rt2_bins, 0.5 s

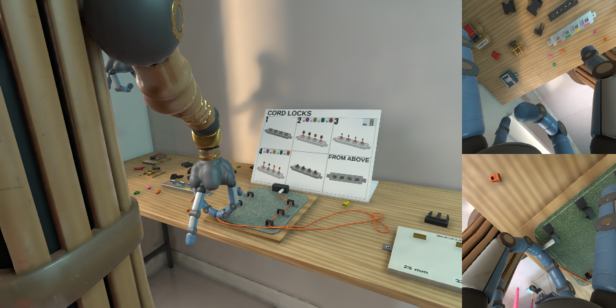R 350 -100 26, 5 -1 -100, -15 -99 0, 0, tips 0 -7 163, 137 0 165, -1 9 164, -132 0 168. L 578 342 344, 0 0 -100, 0 -100 0, 195, tips 0 110 179, 144 0 159, 0 -110 179, 26 0 114. Base. Camera -325 -431 419, 89 36 -27, 36 -93 -8

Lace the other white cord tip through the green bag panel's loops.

0 128 128 127 128 128 128 255 128 128 128 128 128 128 128 128 128 128 128 128 128 128 128 128 128 128 0 128 128 128 128 128 128 128 128 128 128 128 128 128 128 128
